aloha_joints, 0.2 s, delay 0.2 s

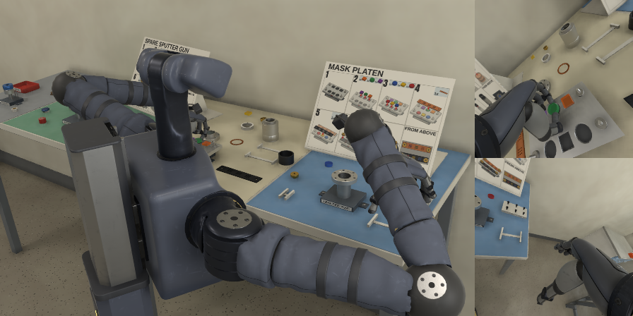R joints 86 53 -51 128 74 -107 65, 449 -204 196, 0 0 -100, 100 0 0, 96, tips 15 -12 123, 21 106 124, 4 106 125, -13 107 122, -28 104 102. L joints 58 127 -76 118 80 -37 34, 300 600 40, -1 0 -100, -87 -49 1, 11, tips 17 -29 107, 17 -64 108, 6 -45 62, -10 -43 56, -22 -42 51. Torso joints 555. Base. Camera -210 -916 785, 35 82 -45, 91 -42 -5
[1.008, 2.224, -1.333, 2.068, 1.404, -0.648, 0.594, 0.11, 0.017, -0.029, 0.107, 0.017, -0.064, 0.108, 0.006, -0.045, 0.062, -0.010, -0.043, 0.056, -0.022, -0.042, 0.051, 1.505, 0.927, -0.889, 2.238, 1.291, -1.875, 1.127, 1.00, 0.015, -0.012, 0.123, 0.021, 0.106, 0.124, 0.004, 0.106, 0.125, -0.013, 0.107, 0.122, -0.028, 0.104, 0.102, 0.555, 0.000, 0.000, 0.000]

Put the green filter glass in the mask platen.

[1.007, 2.218, -1.340, 2.066, 1.392, -0.642, 0.603, 0.00, 0.017, -0.033, 0.104, 0.019, -0.056, 0.104, 0.006, -0.045, 0.062, -0.010, -0.044, 0.055, -0.021, -0.041, 0.051, 1.505, 0.925, -0.890, 2.238, 1.290, -1.876, 1.127, 1.00, 0.015, -0.012, 0.123, 0.021, 0.106, 0.124, 0.004, 0.106, 0.125, -0.013, 0.107, 0.122, -0.028, 0.104, 0.102, 0.555, 0.000, 0.000, 0.000]
